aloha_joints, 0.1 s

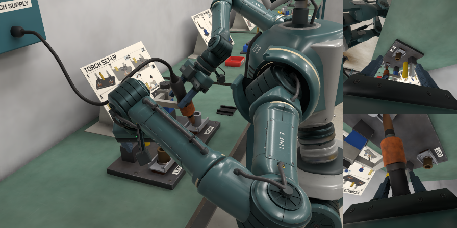R joints 120 20 -111 135 -122 62 -111, 376 17 1048, 59 33 -74, -75 57 -34, 51. L joints 134 108 -114 126 117 -88 -46, 303 338 1065, 18 -55 -82, 95 31 0, 89. Torso joints 410. Base. Camera -48 914 1460, 41 -81 -42, -91 -42 -7
[2.331, 1.888, -1.989, 2.194, 2.039, -1.544, -0.812, 0.81, 2.102, 0.349, -1.936, 2.350, -2.130, 1.088, -1.945, 0.46, 0.410, 0.000, 0.000, 0.000]

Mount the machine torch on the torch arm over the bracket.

[2.331, 1.889, -1.989, 2.194, 2.039, -1.545, -0.812, 0.81, 2.103, 0.348, -1.939, 2.351, -2.128, 1.089, -1.949, 0.59, 0.410, 0.000, 0.000, 0.000]
